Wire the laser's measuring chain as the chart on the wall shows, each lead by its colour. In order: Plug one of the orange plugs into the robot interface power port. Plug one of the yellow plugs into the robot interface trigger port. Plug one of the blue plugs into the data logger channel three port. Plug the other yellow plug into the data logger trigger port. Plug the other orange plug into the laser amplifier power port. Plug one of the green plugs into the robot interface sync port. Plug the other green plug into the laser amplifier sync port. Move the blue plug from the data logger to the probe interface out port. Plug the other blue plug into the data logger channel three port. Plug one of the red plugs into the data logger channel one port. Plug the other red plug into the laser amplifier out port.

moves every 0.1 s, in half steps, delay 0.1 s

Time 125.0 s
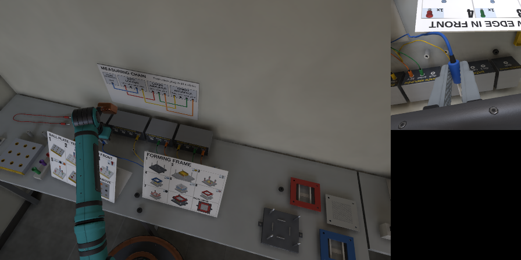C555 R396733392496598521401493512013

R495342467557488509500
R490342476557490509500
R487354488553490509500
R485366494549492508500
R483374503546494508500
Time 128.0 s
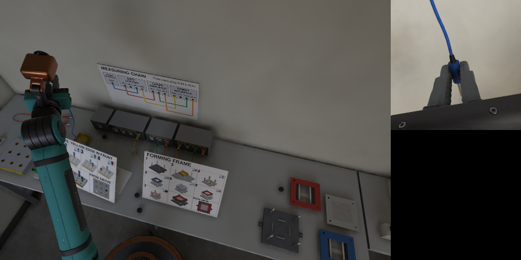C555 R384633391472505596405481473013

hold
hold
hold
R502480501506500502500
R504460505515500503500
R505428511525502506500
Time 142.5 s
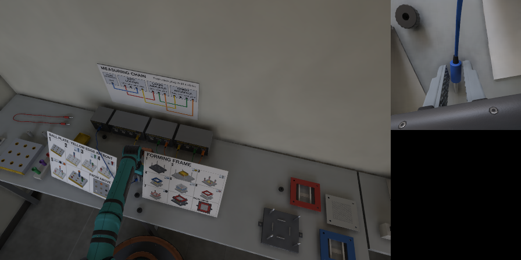C555 R420816378495598481407502536014

hold
R498498499
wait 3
R499482509507494500500
R496468519513488502500
R493456527518480503500
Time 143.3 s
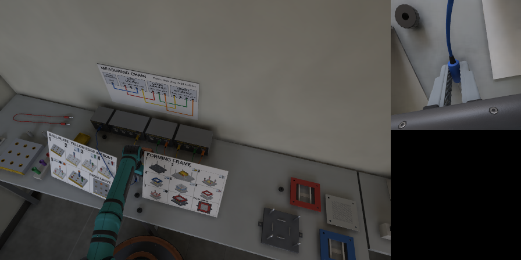C555 R420816379495598481407502536013

R492456531519478504500
R493454537519476504500
R492454541519474504500
R495452548516476502500
R499450553512480501500
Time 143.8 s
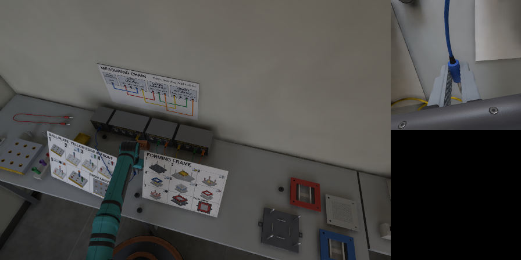C555 R419806386494600494402496520013

R503444561507486500500
R505438568504490501500
R505426575506492499500
R505414575504492498500
R501398567504496498500
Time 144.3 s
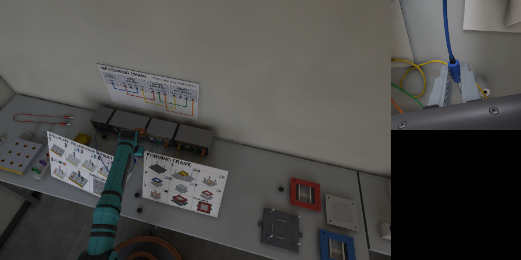C555 R419794400494600499400494508013

R496386556504498498500
R490368542507502497500
R482354532510504497500
R479342526514506498500
R477338525518508498500
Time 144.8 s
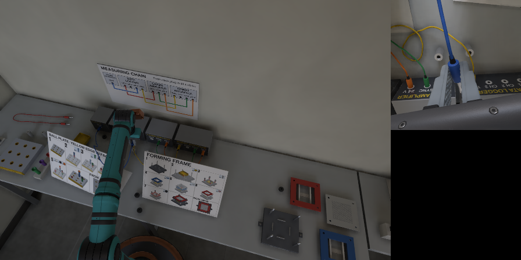C555 R418769413496600503400496507013

R477338528528508498500
R476338530537508500500
R469338532549508501500
R458346534554510504500
R431388534545512505500
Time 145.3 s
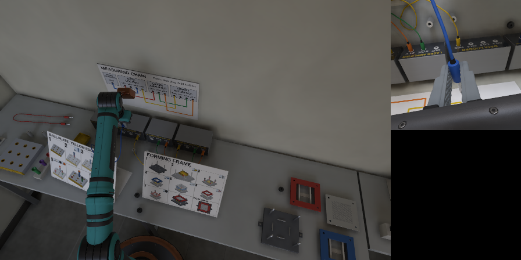C555 R413734419498597525401495511013

R405444530526512509500
R396524519496512505500
R400588505472508502500
R418630498460508498500
R435644495458506497500
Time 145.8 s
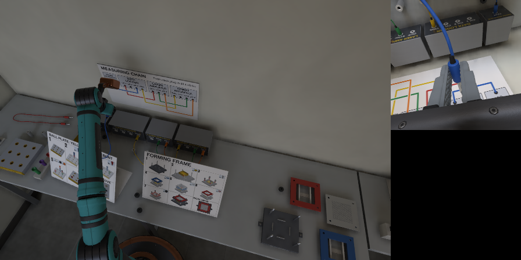C555 R394727425498593537402490519013

R453650501464506496500
R469652509474504496500
R494652523485504497500
R517648532495502496500
R542642540502502497500
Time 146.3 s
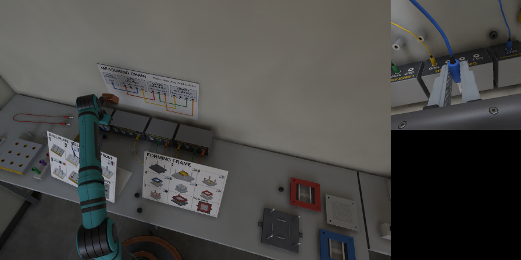C555 R384760427502599514403499524013

R561636546505502496500
R563634546507500497500
R558630539507500497500
R542614528506500499500
R527596514506500499500
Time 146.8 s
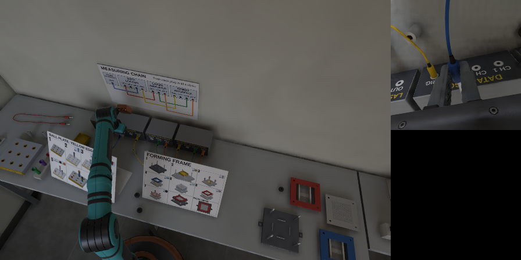C555 R395790436504599516403500525013

R514578505
R506562502
R503538500
R501518498
hold
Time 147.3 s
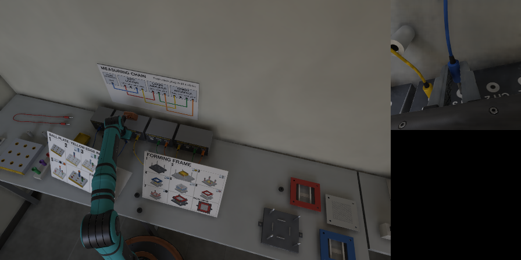C555 R398808439505598518403500525013

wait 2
R500496500
R501496506
R503496510
R503498512
R503498512
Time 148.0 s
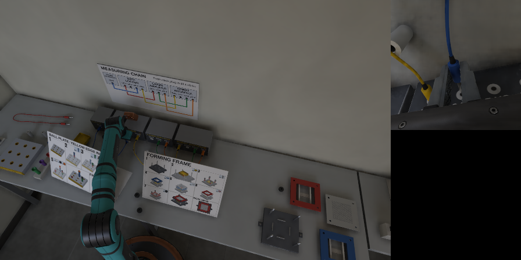C555 R398808440505598518403500525013

R503496512
R505496511
R503498512
R503498512
R503498512
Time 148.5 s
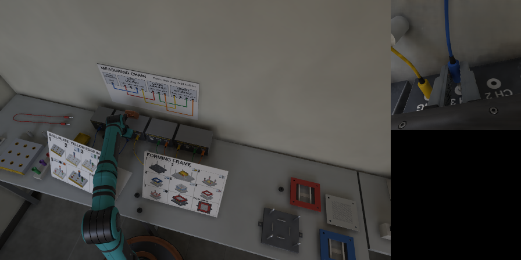C555 R399808442505598518403500525013

R505498514
R504498515
R504498515
R504498515
R504498518
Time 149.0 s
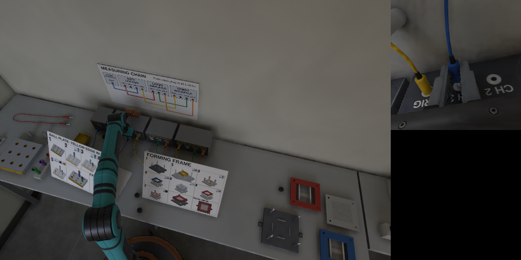C555 R400808445505598517403500525013

R500498497502500501500
R499498494503500500500
hold
hold
hold
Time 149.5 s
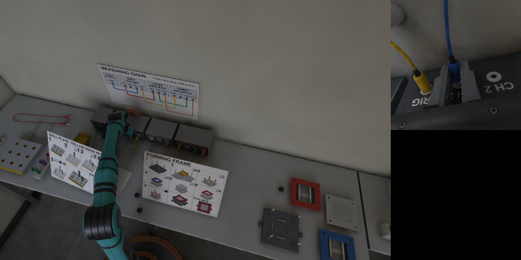C555 R400808446505598517403500525013

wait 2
R499496492497500500500
R497496493494500501500
R498496496
R500496500496500502500
R502496504
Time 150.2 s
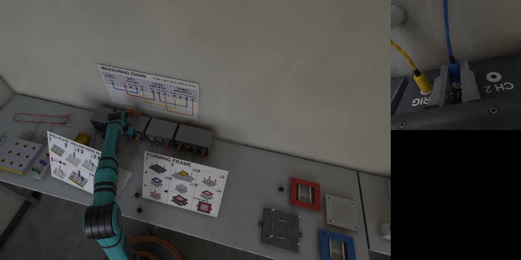C555 R400808446505599515403501526013

R503496507
R502498511
R502498514
R503498517
R503498517
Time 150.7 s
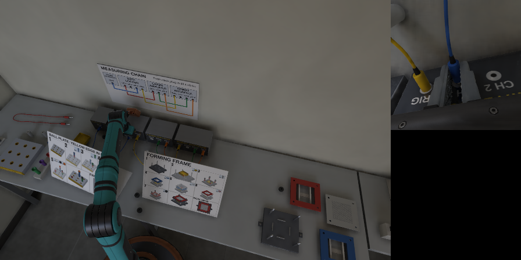C555 R400808446504599514403500526013

hold
hold
R500498500
R499498494502498501520
hold
hold
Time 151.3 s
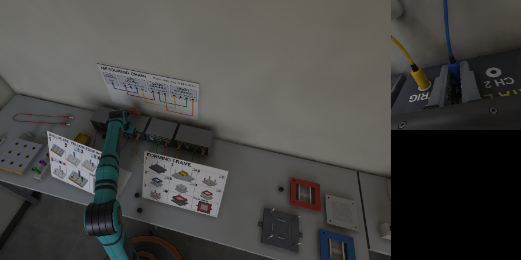C555 R401808448504599514403500525014

R499496494
R499490494
R497468493
R497438490500504500500
R488410486497526500500
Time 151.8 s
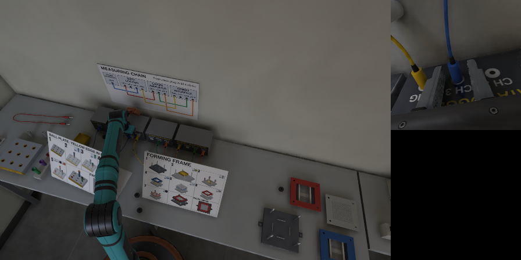C555 R400807447504599514403500525033

R478396486494552501500
R470404491490574503500
R466422495491582506500
R467440501491586506500
R469452505493586507500
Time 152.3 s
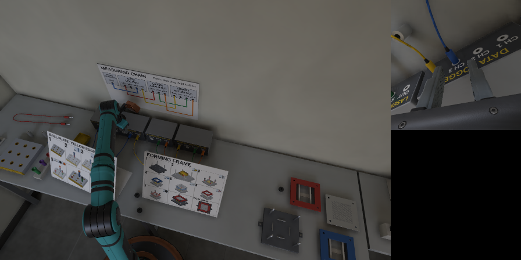C555 R396788445506599509419500559033

R471460509494586508500
R472466512494586508500
R472470515497582508500
R474474516497576508500
R479480512498562506500
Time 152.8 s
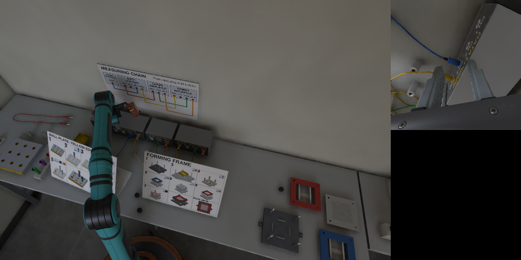C555 R389779447503600501471500596033

R486484509499546504500
R492490504500526503500
R497494500
hold
hold
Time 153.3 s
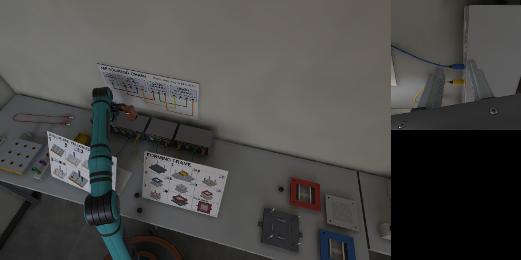C555 R386777449500600500504500600033

hold
B501505500
B504513500
B507522500
B509530500
B511539500
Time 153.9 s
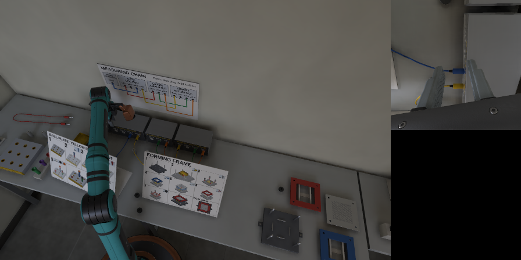C555 R381777451500600500503500600033

B513547500
B515553500
B517558500
B519562500
B520565500
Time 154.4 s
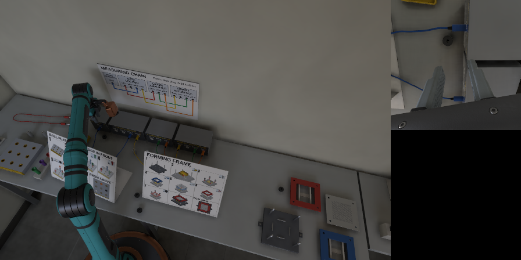C555 R358777456500600500503500600033

B520567500
B519568500
B519567501
B519565501
B519562500
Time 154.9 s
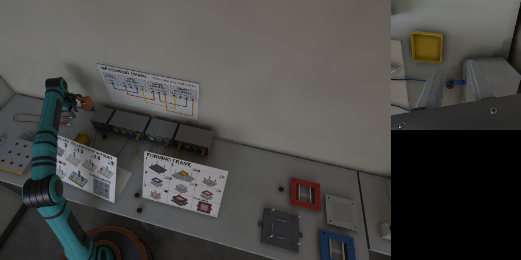C555 R319777466500600500503500600033

B517557500
B515551500
B513544500
B511537500
B508529500
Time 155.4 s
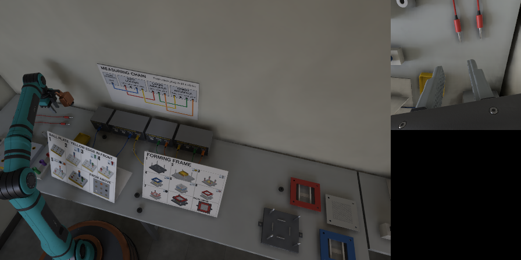C555 R289777474500600500503500600033

B505520500
B503511500
hold
hold
hold
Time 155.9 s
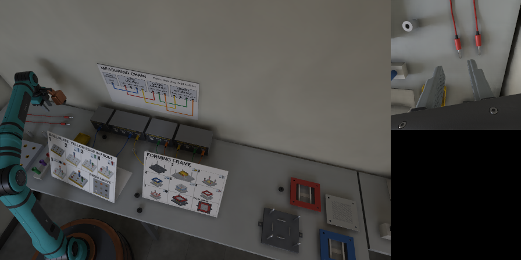C555 R280777476500600500503500600033

hold
R500526500
R500556500
R500590500
R500604500
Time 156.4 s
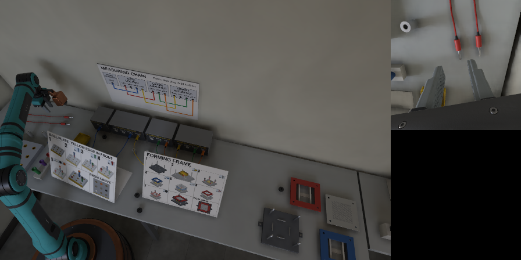C555 R280779476500600500503500600033

R500594500
R500572500
R500540500
hold
hold
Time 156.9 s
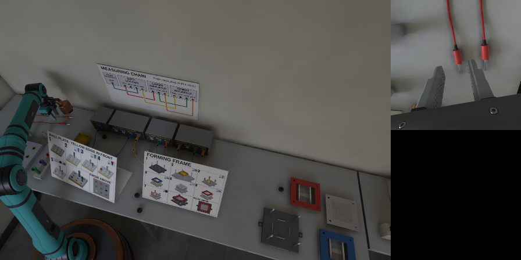C555 R280799477500600500503500600033

hold
hold
R511526498500506500500
R517554500500508500500
R520576500500508500500
R513576499500506500500
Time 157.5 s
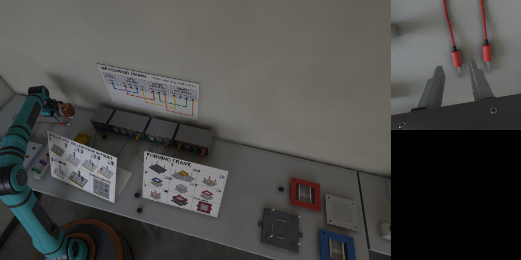C555 R281805477500600500506500600033

R508566499
R504554498
R502534497
hold
hold
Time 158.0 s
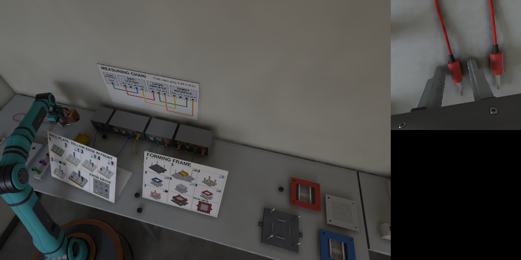C555 R283818477500600500508500600033

hold
R501498498502500501466
hold
hold
hold
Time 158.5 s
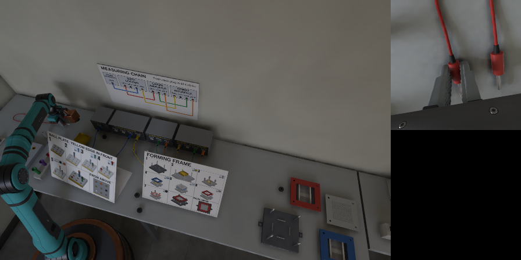C555 R283818477500600500508500600013

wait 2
R501466498
R505434496
R530402489500496500500
R561390480500492500500
R600400471500486500500
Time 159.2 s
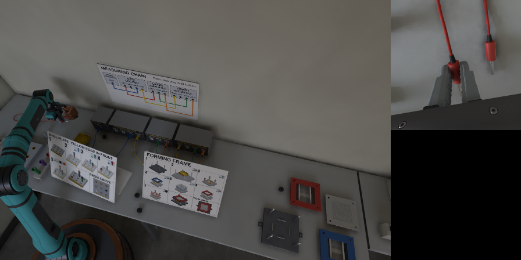C555 R285808476500600500507500600013

R627416461500478500500
R639436450500466500500
R643446438498454499500
R640454426500440497500
R635458415500430497500
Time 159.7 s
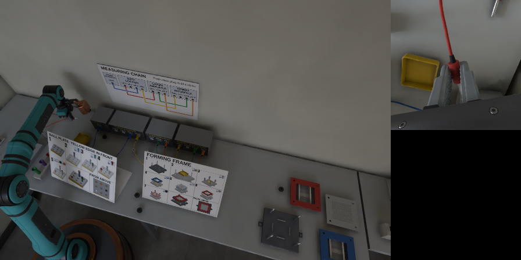C555 R309793468499600500488500599013

R630462409501420498500
R625466408501416498500
R626474411501414498500
R628484417500414497500
R637500436498418499500
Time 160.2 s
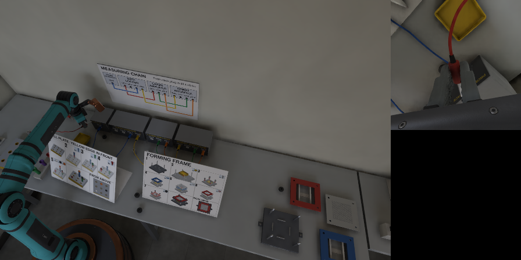C555 R341785448499600501430499572013

R644518458498424499500
R638548486498438499500
R620574505501452498500
R585588512501470498500
R552586510501482498500
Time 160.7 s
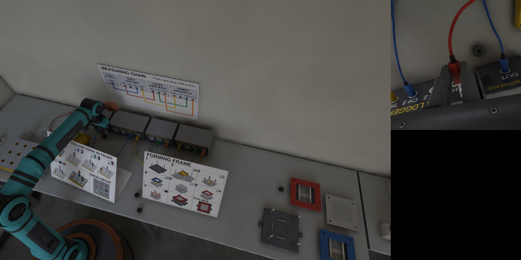C555 R369793443499600500405499530013

R524574505
R509562501
R500540500
R498518499
hold
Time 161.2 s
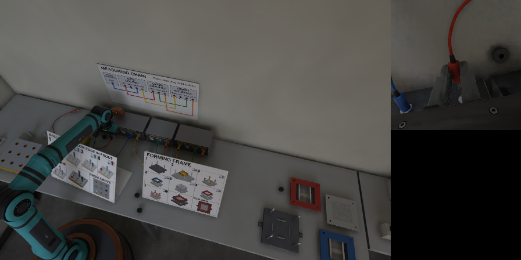C555 R374808444500600500403500525013

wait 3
R496498499
hold
hold
R497496498
hold
